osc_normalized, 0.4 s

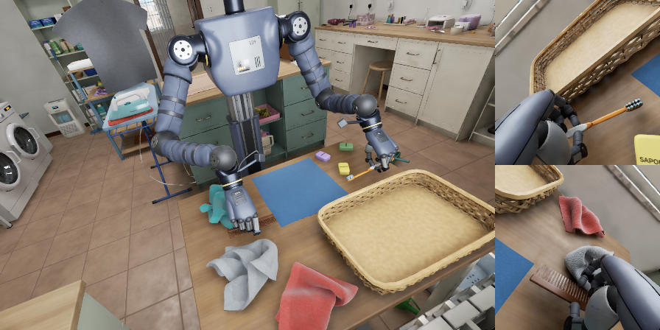R 577 -217 28, 0 0 -100, 100 0 0, 16, tips 17 25 107, 17 67 108, 6 45 65, -10 41 58, -22 41 52. L 545 258 28, 0 0 -100, -100 0 0, 0, tips 17 -35 106, 19 -56 108, 6 -44 64, -10 -42 57, -21 -41 52. Base. Camera 1017 -300 584, -78 19 -59, 34 93 -15

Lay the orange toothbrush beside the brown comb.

[-0.047, 0.383, 0.048, 0.000, 0.000, 0.000, 0.98, 0.000, 0.000, 0.000, 0.000, 0.000, 0.000, 0.000, 0.000, 0.000, 0.000, 0.000, 0.000, 0.000, 0.000, 0.000, 0.000, 0.000, 0.000, 0.000, 0.000, 0.000, 1.00, 0.000, 0.000, 0.000, 0.000, 0.000, 0.000, 0.000, 0.000, 0.000, 0.000, 0.000, 0.000, 0.000, 0.000, 0.000, 0.000, 0.000, 0.000]
